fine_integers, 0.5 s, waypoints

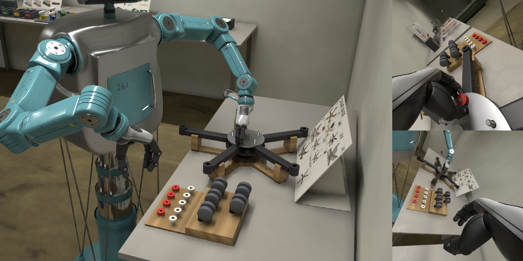R 473 -345 370, 0 0 -100, 26 97 0, 46, tips 15 16 125, 23 77 125, 6 77 126. L 346 364 108, 0 0 -100, -50 86 0, 22, tips 14 -25 125, 24 -64 125, 6 -60 126. Base. Camera 1116 -998 941, -52 72 -46, 80 59 2
47268,-34465,36958,-4137,-31124,29,4607,1532,1614,12458,2335,7716,12548,600,7726,12576,34598,36402,10799,-8197,30320,58,2187,1362,-2529,12485,2375,-6412,12526,640,-6020,12596,0,0,0

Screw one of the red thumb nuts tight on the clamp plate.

47274,-34460,36982,-4137,-31196,24,4611,1538,1621,12459,2320,7727,12543,598,7730,12572,34399,36335,10680,8359,30269,112,339,1562,-4229,12085,2237,-5666,12315,556,-5245,12220,3,8,-2
